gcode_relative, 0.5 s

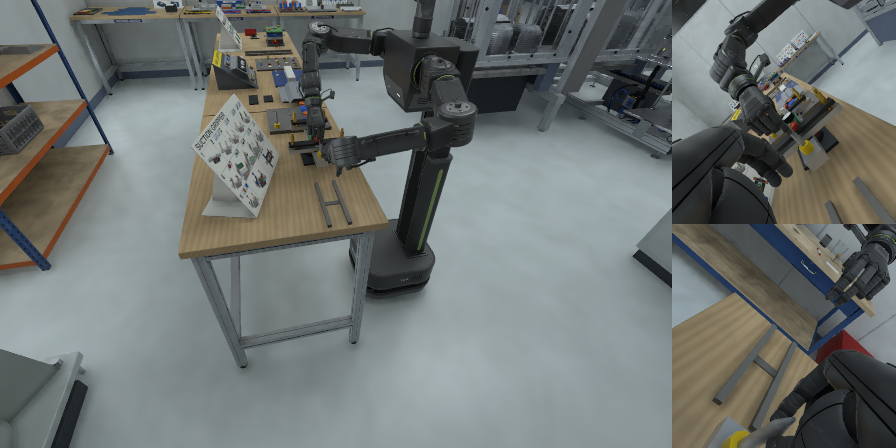R 446 115 1034, -2 1 -100, 4 100 1, 1, tips 9 30 104, 14 49 105, 6 38 58, -9 35 53, -18 34 48. L 446 356 1070, -1 -34 -94, -1 94 -34, 52, tips 13 -7 105, 20 -71 106, 6 -72 105, -9 -34 55, -18 -33 50. Base. Camera 655 1177 1595, -19 -71 -67, -97 23 2

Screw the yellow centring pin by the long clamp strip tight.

T1 G91 G1 X0.1 Y0.5 Z-0.5 A0.0 B0.0 C0.0 S8.2
T1 M100 (thumb) -2.4 -4.5 0.8
T1 M100 (index) -0.8 4.2 0.6
T1 M100 (middle) 0.0 0.1 1.0
T2 G91 G1 X0.0 Y0.0 Z0.0 A0.0 B0.0 C0.0 S52.1
